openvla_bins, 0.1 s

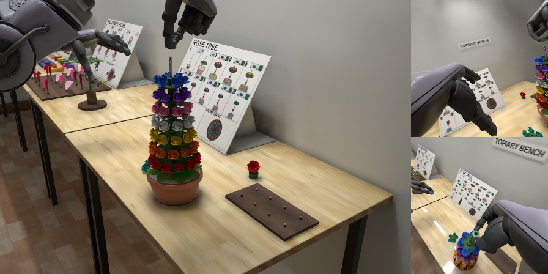R -61 -188 738, -34 80 49, 56 -24 79, 4, tips 15 32 124, 21 58 125, 5 45 63, -12 42 56, -28 40 51. L -251 -188 984, 65 74 16, -73 67 -13, 96, tips 15 12 123, 26 -105 124, 5 -106 125, -16 -106 122, -40 -102 103. Base. Camera 468, 0 -92 -39

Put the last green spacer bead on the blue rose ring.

127 131 130 128 128 128 0 128 128 128 128 128 128 128 128 128 128 128 128 128 128 128 128 128 128 128 128 128 255 128 128 128 128 128 128 128 128 128 128 128 128 128 128 128 128 128 128
